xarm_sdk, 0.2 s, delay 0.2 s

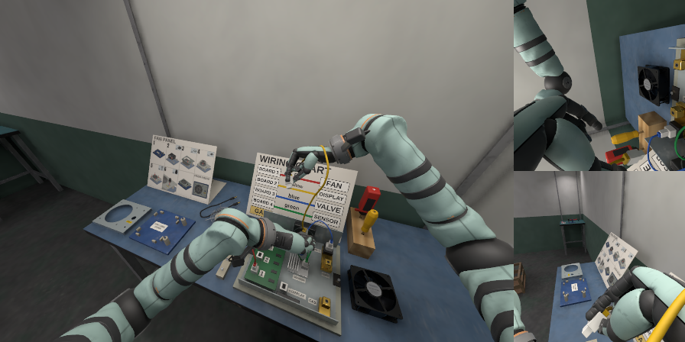R 451 -62 396, -42 58 -69, 81 59 0, 0, tips -4 37 100, 15 37 102, 5 38 53. L 395 -99 251, 66 -44 -61, 46 88 -13, 34, tips 13 -7 105, 13 -71 105, 5 -37 63. Base. Camera 123 2 643, 82 3 -57, 3 -100 0
right.set_servo_cartesian([451.4, -61.9, 396.4, 179.9, -46.2, 126.3])
right.set_gripper_position(0)
right.move_thumb(-3.6, 37.0, 100.0)
right.move_index(15.5, 37.1, 102.0)
right.move_middle(5.3, 37.6, 52.8)
left.set_servo_cartesian([395.3, -99.1, 250.5, -168.3, 51.8, 161.3])
left.set_gripper_position(358)
left.move_thumb(12.7, -7.3, 104.6)
left.move_index(12.8, -70.8, 105.3)
left.move_middle(5.4, -36.8, 62.6)
base.move(0.0, 0.0, 0.0)

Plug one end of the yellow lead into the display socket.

right.set_servo_cartesian([451.4, -61.7, 396.4, 179.9, -46.2, 126.3])
right.move_thumb(14.6, 57.3, 92.4)
right.move_index(18.6, 21.8, 92.6)
right.move_middle(5.3, 37.5, 52.6)
left.set_servo_cartesian([401.7, -96.8, 245.3, -163.3, 57.1, 163.6])
left.set_gripper_position(359)
left.move_thumb(12.3, -7.1, 104.5)
left.move_index(12.9, -70.7, 105.3)
left.move_middle(5.4, -36.8, 62.7)
base.move(0.0, 0.1, 0.0)
